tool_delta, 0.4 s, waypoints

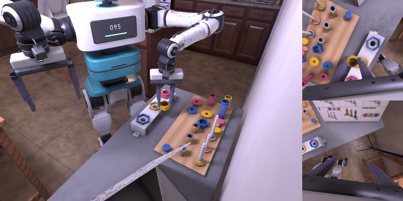R -309 380 479, 0 100 0, -89 0 -46, 128. L 61 537 652, 0 100 -1, -100 0 -4, 41. Base. Camera 626, 0 62 78, 100 0 0

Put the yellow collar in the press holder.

R500500500500500500500 L470538500499499509490 B500500500
